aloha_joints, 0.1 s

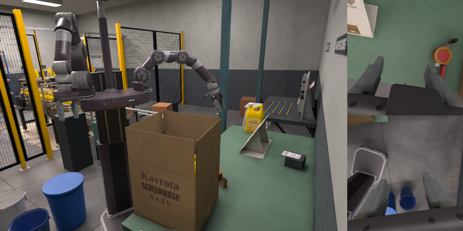R joints 22 1 20 127 1 24 126, 336 -298 543, 13 -5 -99, 50 -86 11, 60. L joints 70 45 35 55 34 32 -71, 314 684 413, 37 16 -91, 42 -91 1, 75. Torso joints 980. Base. Camera 1372 -341 806, -83 48 -29, 51 86 -3
[1.214, 0.785, 0.617, 0.966, 0.587, 0.551, -1.244, 0.80, 0.388, 0.026, 0.350, 2.214, 0.012, 0.414, 2.207, 0.64, 0.980, 0.000, 0.000, 0.000]

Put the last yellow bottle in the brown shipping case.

[1.311, 0.842, 0.646, 0.896, 0.660, 0.557, -1.407, 0.80, 0.388, 0.026, 0.350, 2.214, 0.010, 0.414, 2.209, 0.64, 0.980, 0.000, 0.000, 0.000]
